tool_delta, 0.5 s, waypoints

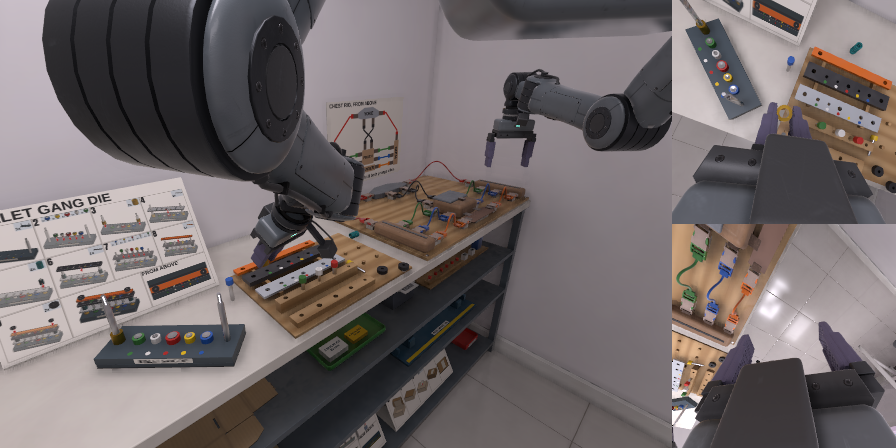R 501 235 962, 0 100 0, 100 0 -8, 94. L -149 315 566, -50 79 36, 58 -1 81, 20. Base. Camera 490, -1 40 92, 100 2 0

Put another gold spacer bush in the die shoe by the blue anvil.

R500500500 L514416510526500468480 B500500500
